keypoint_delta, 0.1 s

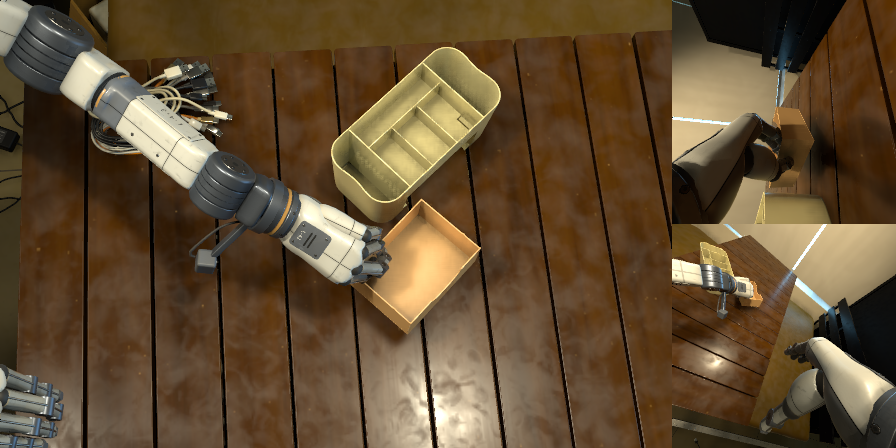R -304 963 151, 0 100 -1, 100 0 -5, 96, tips 15 -12 123, 21 106 124, 4 106 125, -13 107 122, -28 104 102. L 73 1192 367, 62 74 26, -59 23 77, 0, tips 15 -40 124, 23 -53 125, 6 -53 125, -10 -43 56, -22 -42 51. Camera 1266, 2 95 32, 100 -2 0

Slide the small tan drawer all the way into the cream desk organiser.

R500500500 L512501494494498514497498516t500488496i499505498m500509495r500500501l500500500
